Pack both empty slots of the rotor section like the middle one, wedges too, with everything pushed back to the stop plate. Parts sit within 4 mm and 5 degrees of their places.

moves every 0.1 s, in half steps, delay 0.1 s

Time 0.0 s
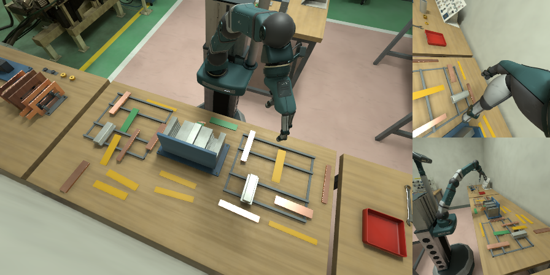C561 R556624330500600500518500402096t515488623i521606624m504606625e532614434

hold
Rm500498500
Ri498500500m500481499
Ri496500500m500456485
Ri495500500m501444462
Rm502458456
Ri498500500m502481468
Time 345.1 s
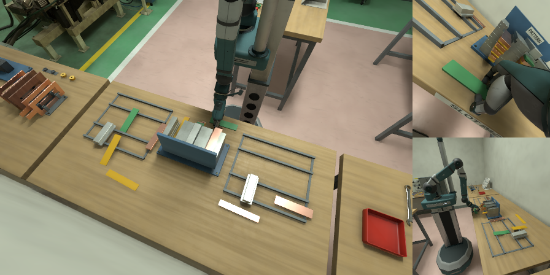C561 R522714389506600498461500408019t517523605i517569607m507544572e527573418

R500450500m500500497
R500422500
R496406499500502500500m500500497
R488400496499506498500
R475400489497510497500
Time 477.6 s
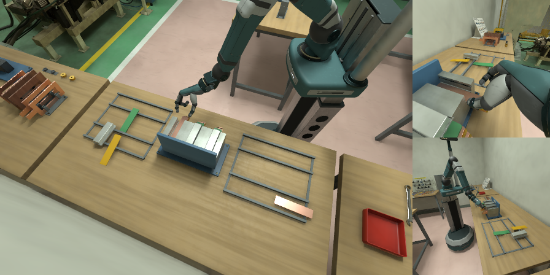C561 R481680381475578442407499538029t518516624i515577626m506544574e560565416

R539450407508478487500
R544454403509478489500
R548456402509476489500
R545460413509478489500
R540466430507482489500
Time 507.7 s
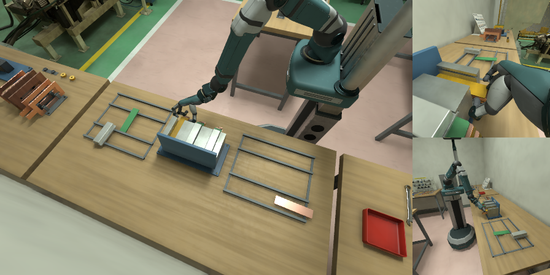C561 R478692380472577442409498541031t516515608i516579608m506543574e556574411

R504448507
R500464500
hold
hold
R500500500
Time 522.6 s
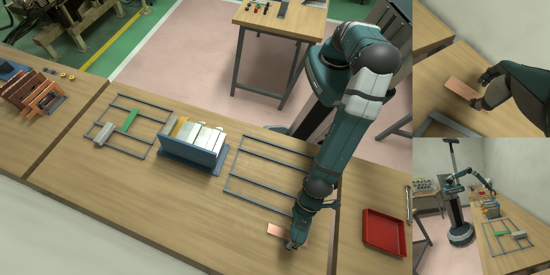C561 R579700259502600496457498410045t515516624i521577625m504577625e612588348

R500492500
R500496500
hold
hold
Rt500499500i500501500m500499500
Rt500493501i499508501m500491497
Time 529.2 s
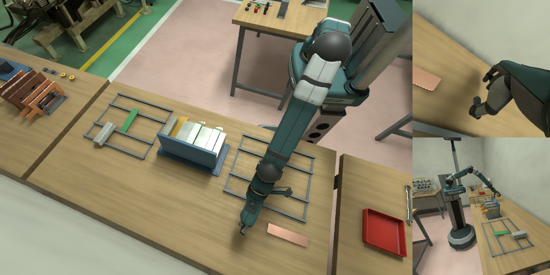C561 R537698272503600496445498416028t516517607i516577608m506543574e581587357

B565500499
B561500499
B553500498
B543499497
B531500499
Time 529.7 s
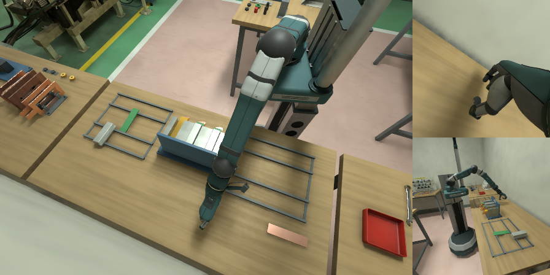C561 R504698277503600496444498417028t516517607i516577608m506543574e549587362

B518500501
hold
hold
hold
hold
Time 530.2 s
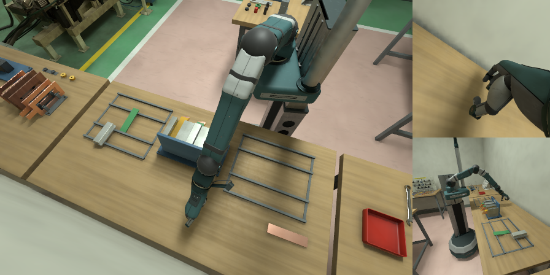C561 R495698279503600496444498417028t516517607i516577608m506543574e540587363

hold
R522502491499498498500 B500500500
R548504480499496496500
R572506470499494496500
R587506463496492495500
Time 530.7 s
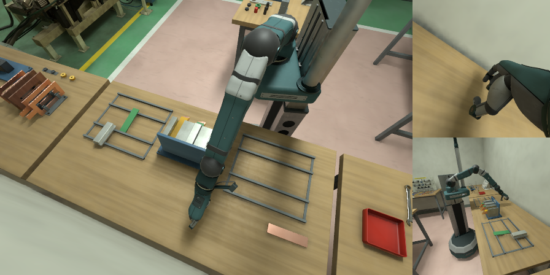C561 R500698277504600496445498416028t516517607i516577608m506543574e542587362

R596506464496492495500
R600508465497492492500
R601508469497492492500
R603508472497492492500
R604506476497492492500
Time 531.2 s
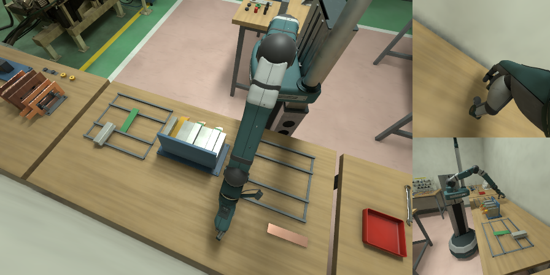C561 R523700268509599494451499413028t516517607i516577608m506543574e552587357

R606506477497492492500
R607508479498492494500
R606508484498492494500
R606508488498492494500
R606508490499492492500
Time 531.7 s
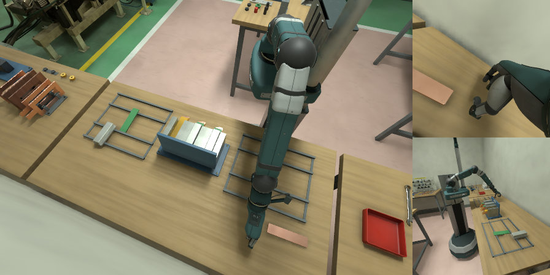C561 R550702262516599493458500409028t516517607i516577608m506543574e563588354

R601508494500492494500
R589506496500492494500
R565504499
R540502501499498496500
R522500501
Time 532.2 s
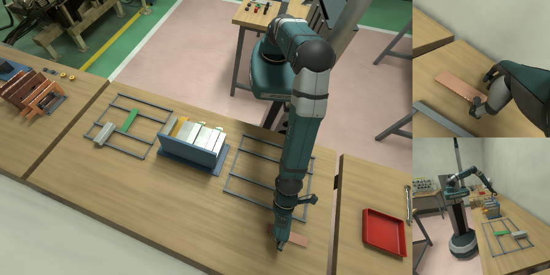C561 R573704261521598494463502407028t516517607i516577608m506543574e574588352

hold
hold
R502500499
hold
hold
R499524503498500501500
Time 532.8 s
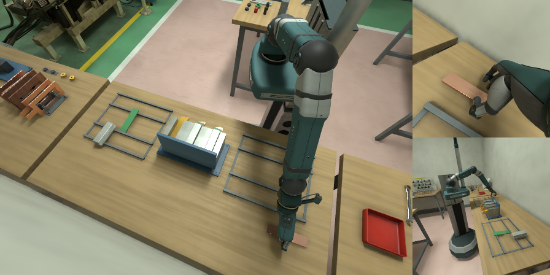C561 R575704260522597493464502407028t516517607i516577608m506543574e575588352

R499548503496500501500
R498552501
R500538500
R500518500
hold
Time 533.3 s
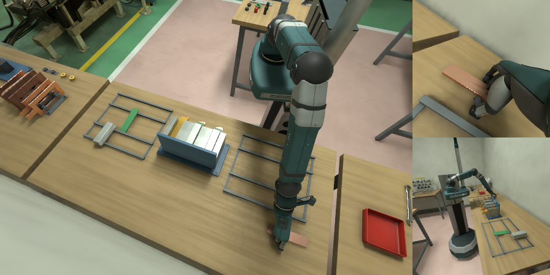C561 R575713260522597492464500407028t516517607i516577608m506543574e575595349

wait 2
R499506503
R499506503502500499500
hold
R500506500t500499500
hold
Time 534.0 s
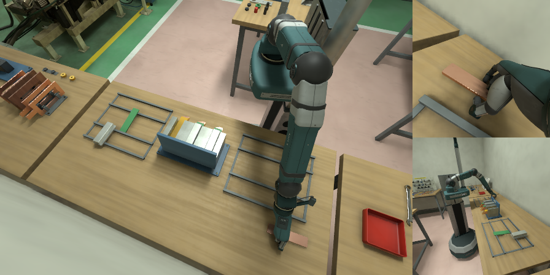C561 R575713260522597493464501407028t516517607i516577607m506543574e575595349

hold
Rt501505500i501495500
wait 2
Rt500503500i500495500
hold
Rt500502500i500496500
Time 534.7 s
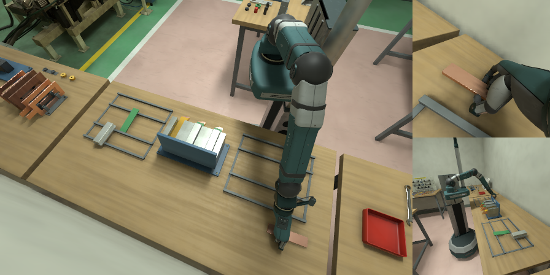C561 R575714260522597493464501407022t517521606i517571607m506543574e575596349

Rt500502500i500501500
Rt500504500
Rt499503499i500497499
Rt500508498i502490497m500500497
Rt501514496i503484494
Rt501515495i503484493m500500497
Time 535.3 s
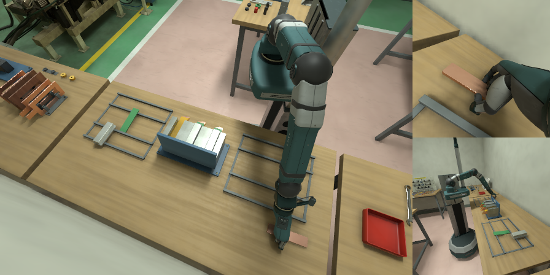C561 R575714260522597493464501407018t517523606i517569607m506544573e575596349

R501496502t501517495i503483493m500500497
R501482502m500500497
R501466502t500515495i502484493m500500497
R500454500t501516494i502484492m500500497
R500448500t501517493i502483491m500500497
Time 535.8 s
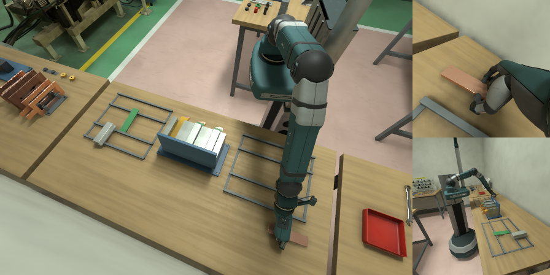C561 R575711261522597493464501407018t517523607i518568608m506544568e575593350

R500452500m500500497
R500464500m500500497
R501482502
hold
Rm500501499
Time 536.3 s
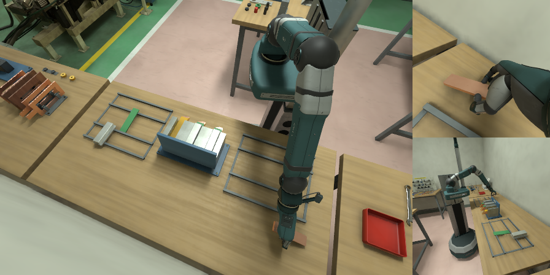C561 R575702261522597493464501407018t517523607i517568608m506544564e575586352

hold
R492488501500502500500
R477472499500504500500
R449464498499510498500
R420472499497516497500
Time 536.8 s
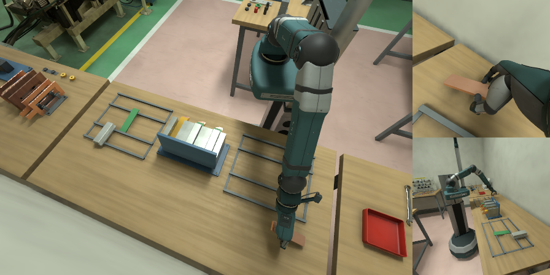C561 R572699260522597492462501408018t517523607i517568608m506545563e574585353

R399482502497520497500
R392486504497522497500
R389486509497522497500
R391486513495522497500
R390486518495522497500
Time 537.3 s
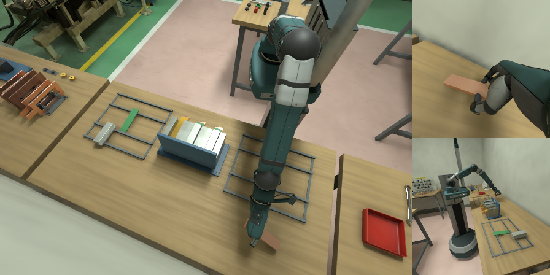C561 R546695261522597486446500416018t517523607i517568608m506545563e563583356

R391486519495522497500
R392486523497520499500
R393486527497520499500
R392486531495522497500
R393486533495522497500
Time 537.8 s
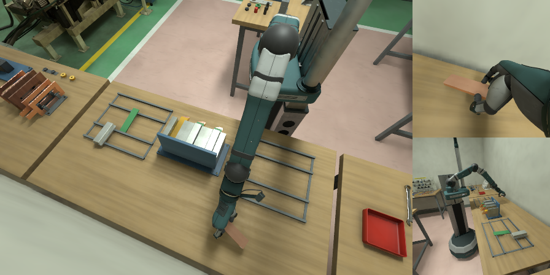C561 R519692266520596479431499428018t517523607i517568608m506545563e551583359

R394486537496520499500
R397488540496520499500
R399488544496522499500
R399486546496522499500
R401486550496520499500
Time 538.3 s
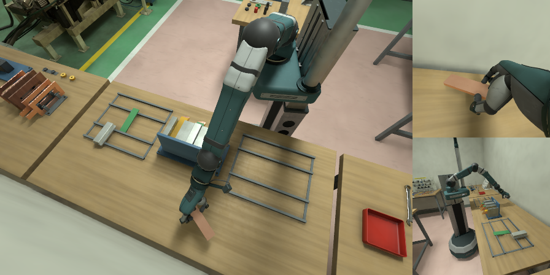C561 R492689276517594472418497443018t517523607i517568608m506545563e541582365

R402486554496520499500
R405486557496520499500
R406486559496520499500
R409486562496520499500
R409488564496520499500
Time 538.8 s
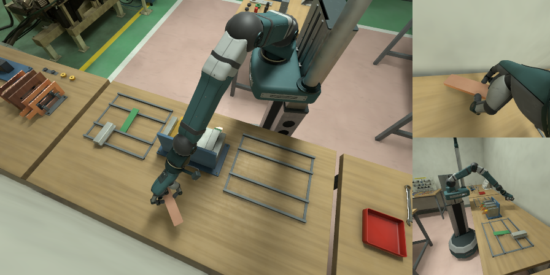C561 R467687289512593466409496459018t517523607i517568608m506545563e531582372

R413486567496520499500
R414488571496520499500
R417486574496520499500
R420488575496520499500
R420486577494520500500
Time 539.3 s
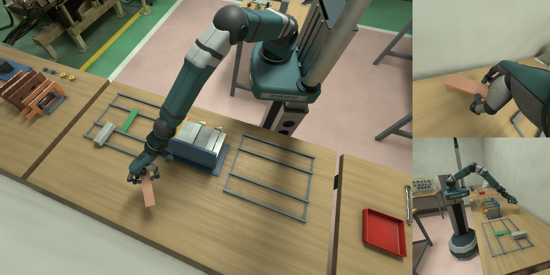C561 R445684306506592461403496476018t517523607i517568608m506545563e522582380

R423488580494520502500
R424486582496520501500
R427486585496520501500
R430486587496520501500
R435488589496520501500
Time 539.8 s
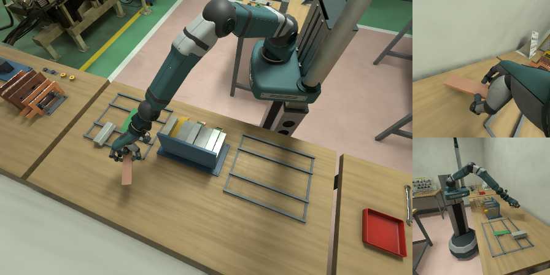C561 R426681327498590457400494494018t517523607i517568608m506545563e515582390

R437488590496520501500
R440488592494520502500
R441486595494520502500
R444486597496520501500
R448486597496520501500
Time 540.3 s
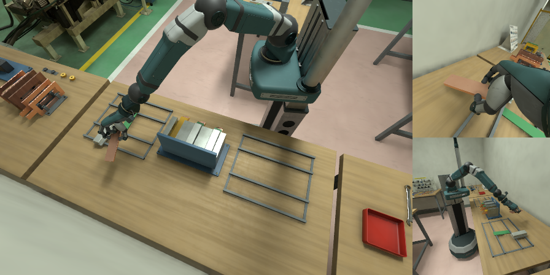C561 R410679350489588455401494512018t517523607i517568608m506545563e510582400

R452488598496520501500
R453488600496520501500
R456488601496518501500
R460488602496518501500
R463486603497520503500
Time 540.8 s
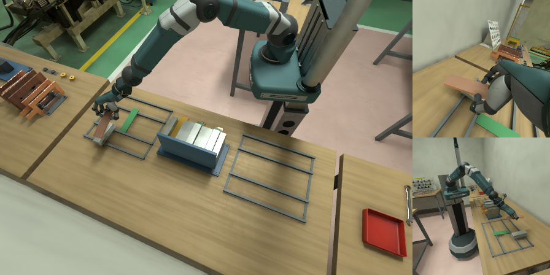C561 R397676374481587454404494529018t517523607i517568608m506545563e506583411

R468488595497518503500
R476490580497514503500
R487492555498510501500
R494494527
hold
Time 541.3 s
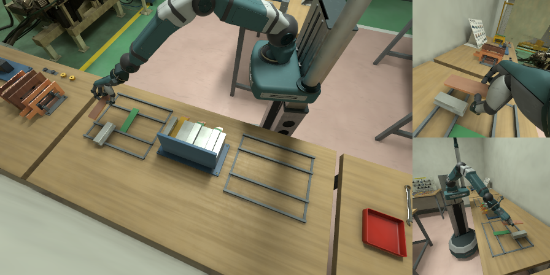C561 R391674394474585455409493541018t517523607i517568608m506545563e504583419

hold
hold
R497490518500502500500
R494480540500506500500
R492472564500508500500
R492468578502510499500
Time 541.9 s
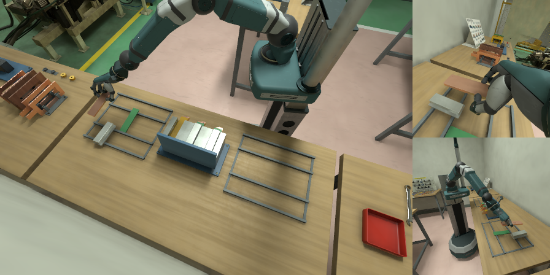C561 R390673398473585456410493542018t517523607i517568608m506545563e504582421

R494466582502510499500
R495466582502510499500
R499472572500510500500
R497476556500508500500
R500486532
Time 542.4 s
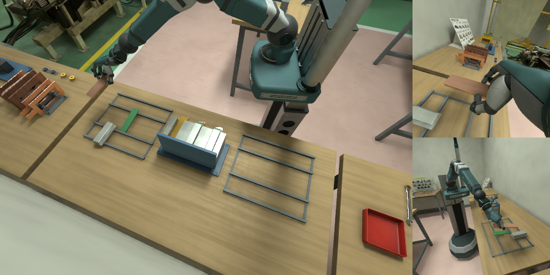C561 R388665418469586459414493550018t517523607i517568608m506545563e506577429

hold
R501496502t502518492i503484492
hold
hold
B495500500
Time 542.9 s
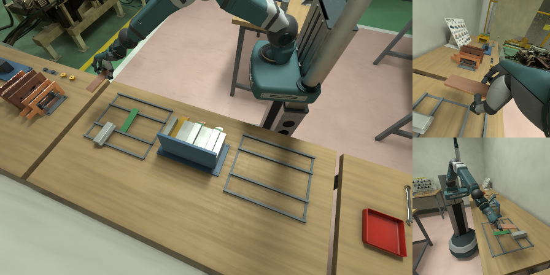C561 R388664422469586460415493552018t517523607i517568608m506545563e506577431

B487500501
B477500501
B468500502
B458500503
B450500504
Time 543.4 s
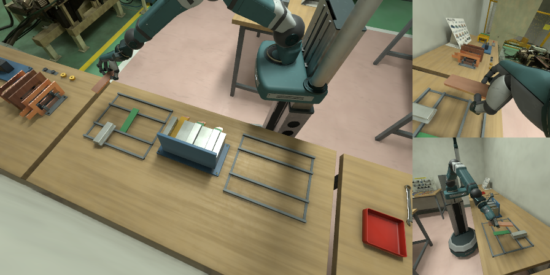C561 R396664420469586460415493552018t517523607i517568608m506545563e514577430

B444500505
B438500505
B433500505
B429500505
B427499506
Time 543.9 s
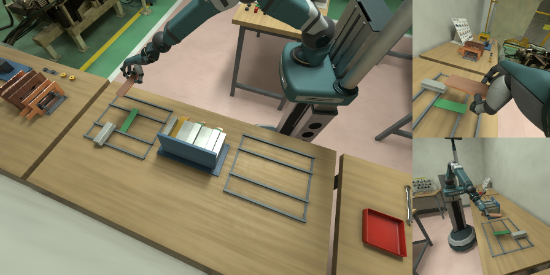C561 R426664414470586460414493550018t517523607i517568608m506545563e544577425

B427499506
B427499504
B430500503
B433500504
R500498500 B437500504
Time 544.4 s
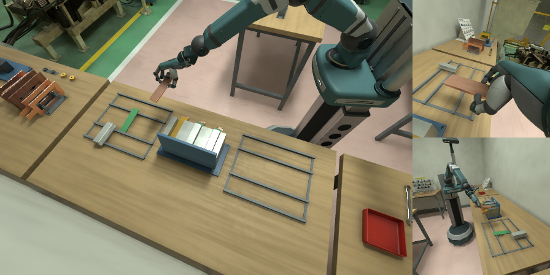C561 R463664406470586459413493549018t517523607i517568608m506545563e581577419

B443500505
B450500504
B458500503
B467500502
B477500502
